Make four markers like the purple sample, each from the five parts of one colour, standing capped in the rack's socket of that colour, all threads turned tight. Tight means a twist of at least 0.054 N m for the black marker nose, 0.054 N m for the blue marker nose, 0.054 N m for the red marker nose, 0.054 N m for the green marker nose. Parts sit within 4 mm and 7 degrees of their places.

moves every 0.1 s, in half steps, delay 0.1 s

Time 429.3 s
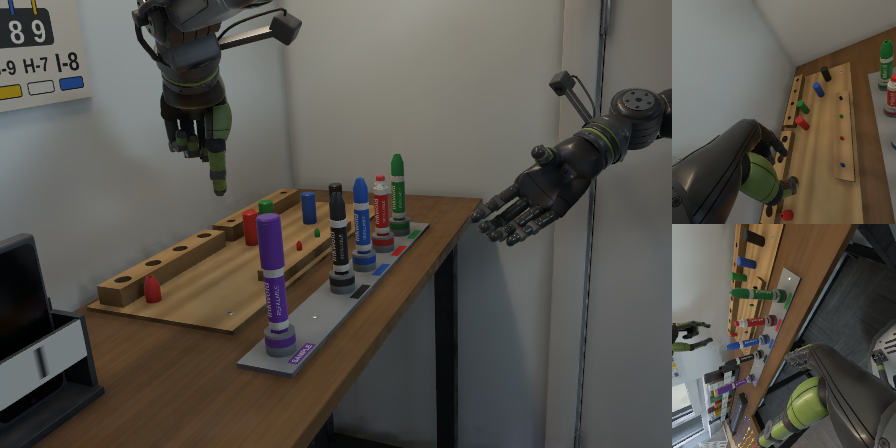C518 R548551439433492426451579537096t515488623i521606624m504606625r487607622l472604602e668527452 L458543434500600500515500401018t515476624i516430626m507457574r490460566l479461560e500483349

L451512471499522503500
L456520473499522503500
L464530477500522500500
L471540482500520500500
L474542485498518501500
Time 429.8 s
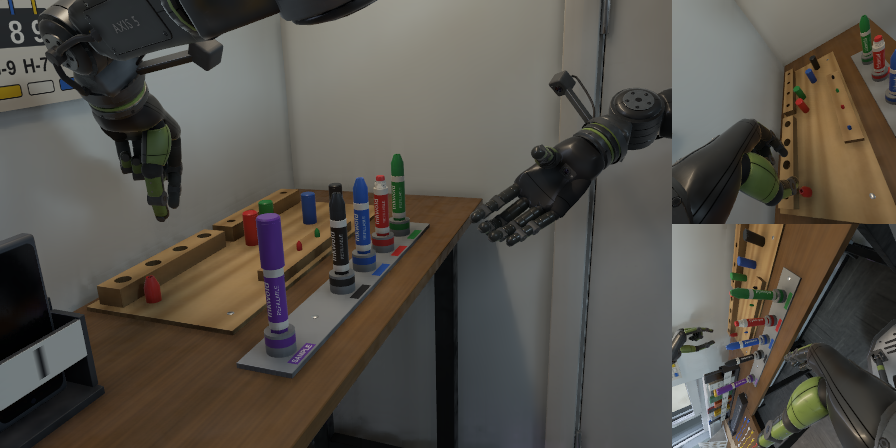C518 R548551439433493427451579537096t515488623i521606624m504606625r487607622l472604602e669527452 L446548427500600501496501400018t515476624i516430626m507457574r490460566l479461560e498487356

L479540487498516501500
L484538489499516503500
L487536490499516503500
L493534494500514500500
L499530498500510500500
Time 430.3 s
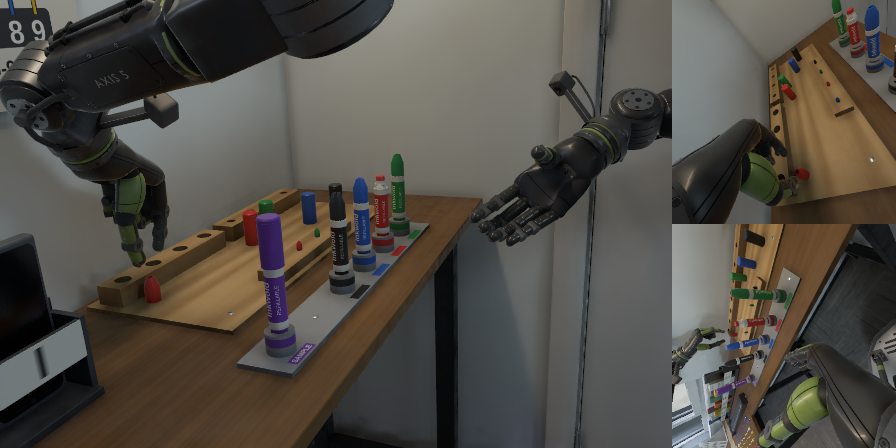C518 R548551439433492427451579537096t515488623i521606624m504606625r487607622l472604602e669527452 L440560424500600500480500402018t515476624i516430626m507457574r490460566l479461560e496492369

L502518499498506501500
hold
hold
hold
hold
